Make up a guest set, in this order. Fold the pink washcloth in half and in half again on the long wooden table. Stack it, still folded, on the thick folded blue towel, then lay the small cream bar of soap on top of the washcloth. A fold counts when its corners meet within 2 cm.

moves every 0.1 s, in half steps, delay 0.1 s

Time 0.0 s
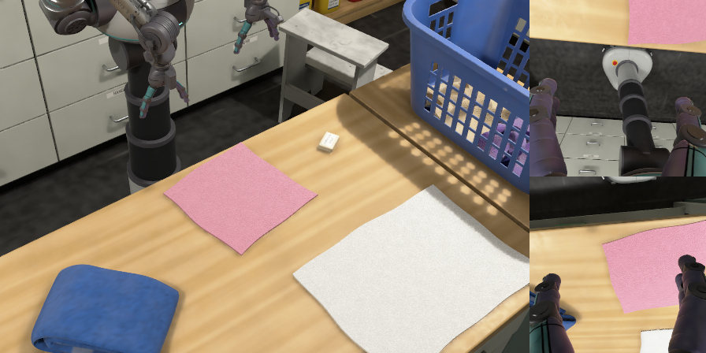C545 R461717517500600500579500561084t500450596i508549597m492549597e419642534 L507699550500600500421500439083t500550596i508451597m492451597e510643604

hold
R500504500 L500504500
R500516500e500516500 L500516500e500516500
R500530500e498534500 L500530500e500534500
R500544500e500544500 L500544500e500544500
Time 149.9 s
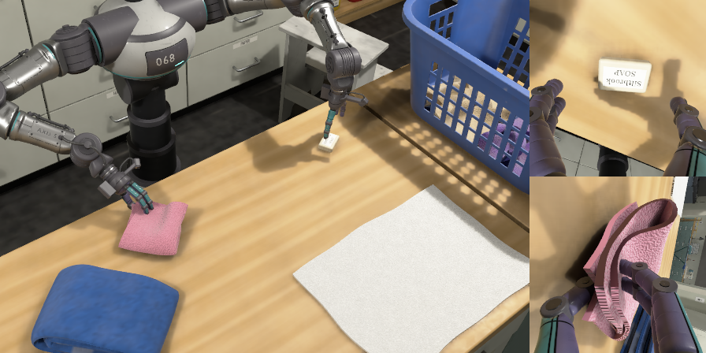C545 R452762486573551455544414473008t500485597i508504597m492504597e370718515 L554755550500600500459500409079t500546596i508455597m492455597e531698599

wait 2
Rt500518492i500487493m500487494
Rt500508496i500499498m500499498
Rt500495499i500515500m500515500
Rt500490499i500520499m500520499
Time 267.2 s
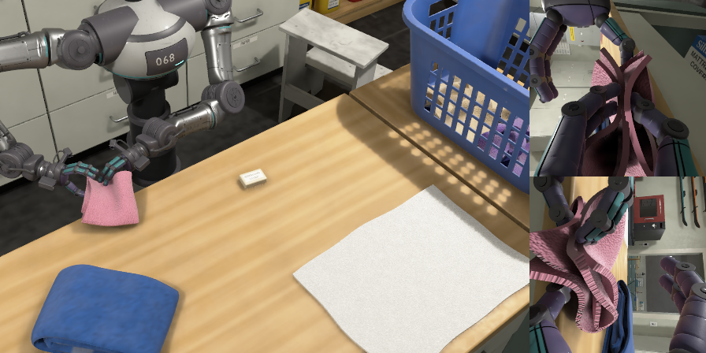C545 R424755496596514476513401497062t500463596i508536597m492536597e356707531 L428760503439515422509599512004t500512598i508497598m492497596e489762580

R505500506500504500500 L500494500
R504500504
R504500504 L498496500
hold
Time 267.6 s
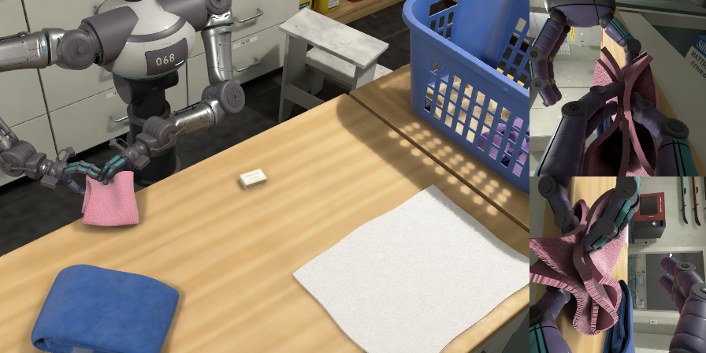C545 R424756497596514474513401496062t500463596i508536597m492536597e356707531 L428760503439515422509599512004t500512598i508497598m492497596e489762580

L500498500
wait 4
Rt500501501
R500506500
R498518500
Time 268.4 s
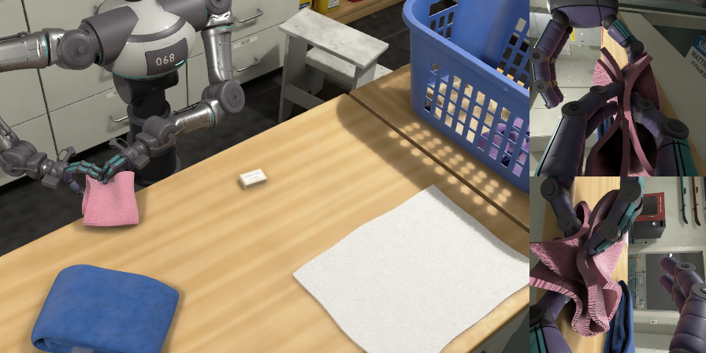C545 R425756497596514474513401496062t500463596i508536597m492536597e356708531 L428759503439515422509599512004t500512598i508497598m492497596e489762580

R494524503t500501500
R489520505
R483514506t500499499
R477506507e502488500
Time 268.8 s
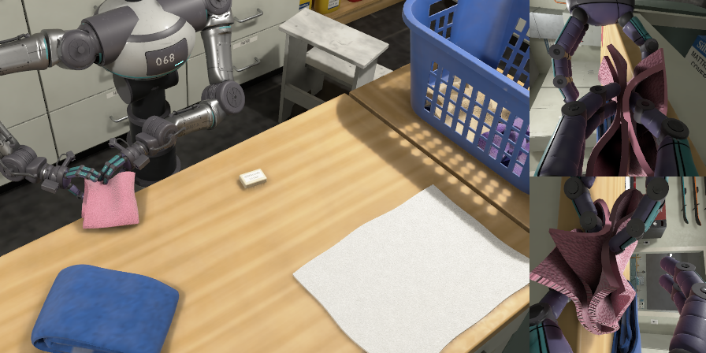C545 R423760497596514474513401496061t500464597i508536597m492536597e356710530 L428759503439515422509599512004t500512598i508497598m492497597e489762580

R473502507
R473502507
R479500506
R488500503
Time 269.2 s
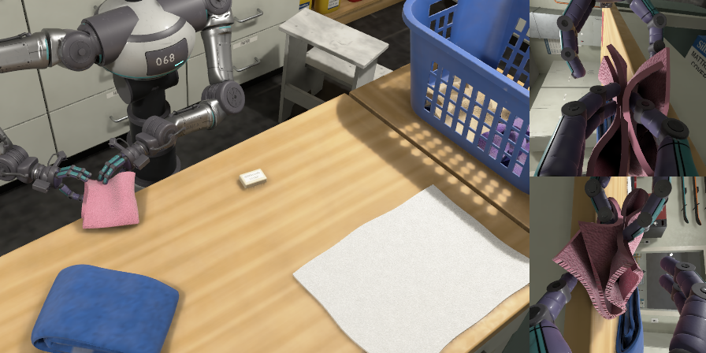C545 R417761499596514474513401496062t500463596i508536597m492536597e356707531 L428759503439515422509599512004t500512598i508497598m492497597e489762580

hold
hold
hold
hold
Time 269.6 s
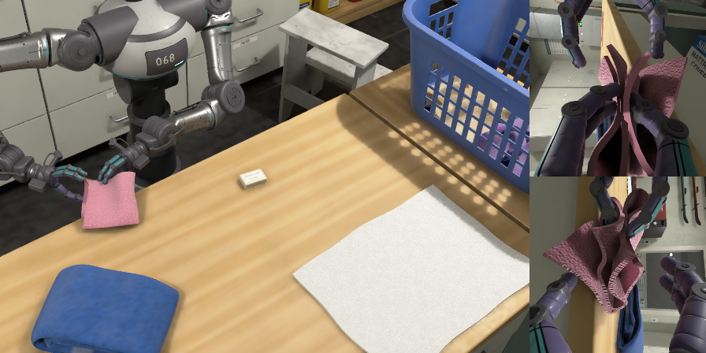C545 R416761499596514474513401496062t500463596i508536597m492536597e356707531 L428759503439515422509599512004t500512598i508497598m492497597e489762580

hold
hold
Rt500504500i500496500m500496500 L502494500
Rt500507500i500493500m500492500 L502490498
Rt500510500i500490500m500490500 L504488496
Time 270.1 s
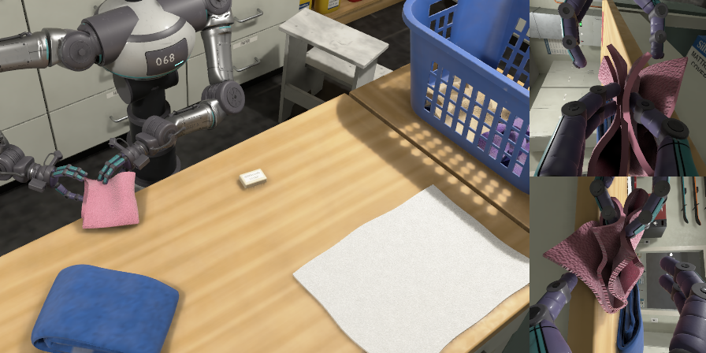C545 R416761499596514474513401496056t500467596i508533597m492533597e356707531 L429758503439515422509599512004t500512598i508497598m492497597e489762579

Rt500509500i500489500m500489500 L504488496
Ri500488500m500489500 L502488498
Rt500505500i500495500m500495500 L502488498
Rt500504500i500495500m500495500 L502488496
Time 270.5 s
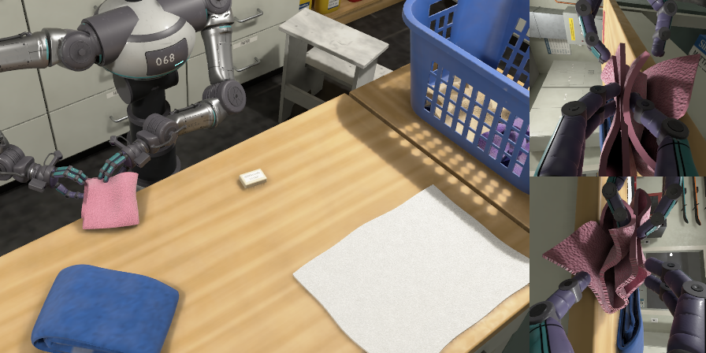C545 R416761499596514474513401496036t500475596i508522597m492522597e356707531 L429756502439515422509599512004t500512598i508497598m492497597e489760578

Rt500505500 L504488496
Rt500501500i500498500m500499500 L504490498
Rt500506499i500494499m500495499 L502490498
Rt500501500i500498500m500499500 L502488498
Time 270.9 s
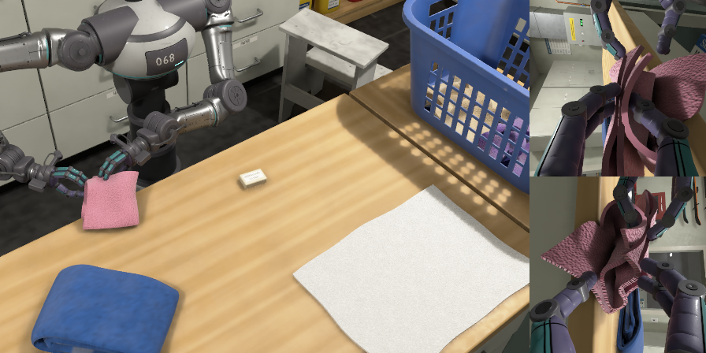C545 R416761499596514474513401496030t500480596i508522597m492519597e356707531 L430754501439515422510599512004t500512598i508497598m492497597e490759577

Rt500503499i500496499m500497499 L502490498
Rt500500501m500501500 L502494500
L500496500
hold
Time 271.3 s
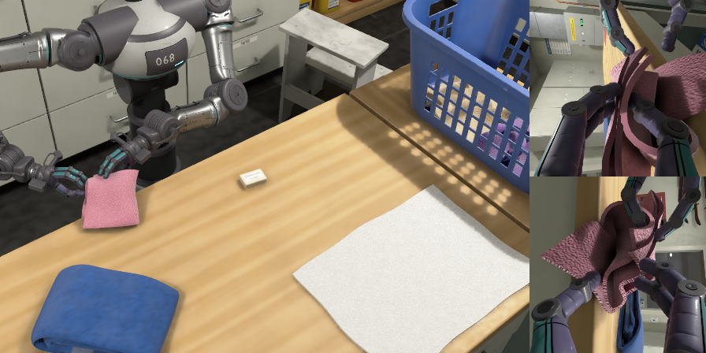C545 R416761499596514474513401496026t500481596i508519597m492517596e356707531 L430753501439515422509599512004t500512598i508497598m492497597e490759577

Ri500499500
hold
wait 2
R500502500t500502499
R496516500t500504499i500497500m500497500
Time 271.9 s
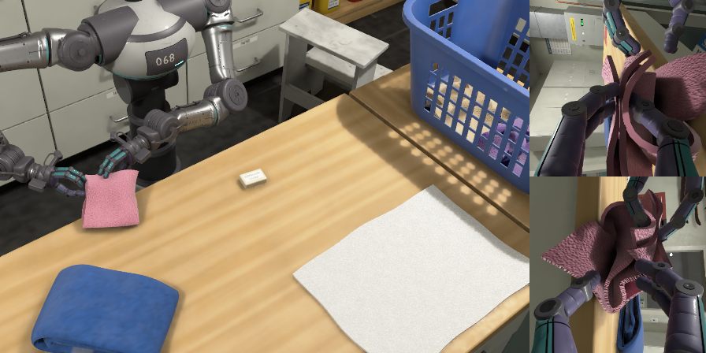C545 R416761499596514474513401496026t500481596i508518596m492518596e356707531 L430753501439515422509599512004t500512598i508497598m492497597e490758577

R492532501t500504499i500498500m500499500
R492540501t500508498i500494499m500495499
R494538499t500501500i500498500m500498500
R502530498t500502500i500498500m500498500
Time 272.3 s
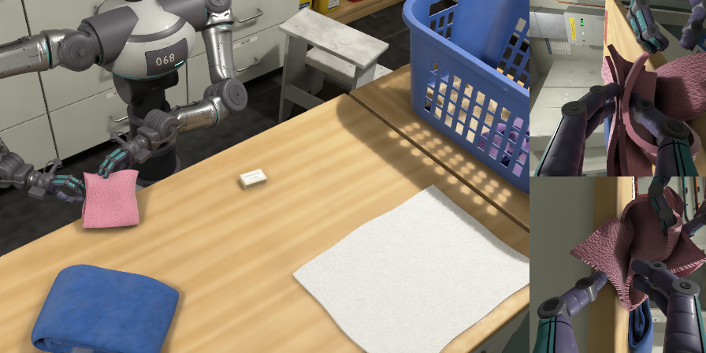C545 R415769499596513474513401496016t500487595i508514596m492515596e357713528 L430753501439515422509599512004t500512598i508497598m492497597e490759577

R508522499t500497501i500501501m500500501
R516512498
R522504496
R522498496
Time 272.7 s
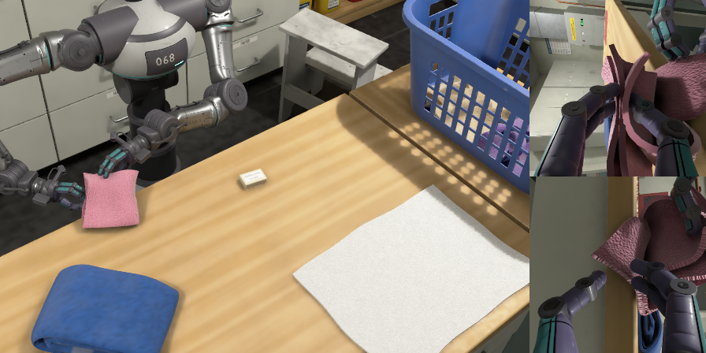C545 R419772498596514474513401496019t500485596i508515597m492515597e358717527 L430753501439515422509599512004t500512598i508497598m492497597e490759577

R520496496
R518494496
R516492496
hold
